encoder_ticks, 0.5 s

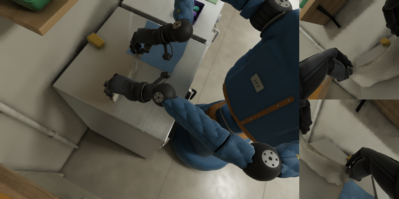R joints 102 59 -97 123 44 -99 103, 531 -340 1007, 15 -14 -98, 74 -64 21, 0, tips 18 45 120, 25 62 125, 6 51 122, -13 52 121. L joints 94 -7 -94 55 -128 33 -135, 663 -197 1007, 31 -26 -92, -70 59 -40, 0, tips 17 -44 121, 25 -60 125, 6 -58 125, -13 -52 121. Torso joints 338. Camera 694 107 1618, -21 -34 -92, -94 32 9
3205,2716,940,3445,2544,923,3216,0,18,45,120,25,62,125,6,51,122,-13,52,121,3115,1964,982,2678,592,2426,510,0,17,-44,121,25,-60,125,6,-58,125,-13,-52,121,338

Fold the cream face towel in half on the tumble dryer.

3205,2716,939,3447,2541,923,3218,0,21,68,108,23,39,116,6,48,120,-13,52,121,3113,1968,982,2683,583,2420,516,0,21,-69,108,23,-39,116,6,-48,120,-13,-52,121,338
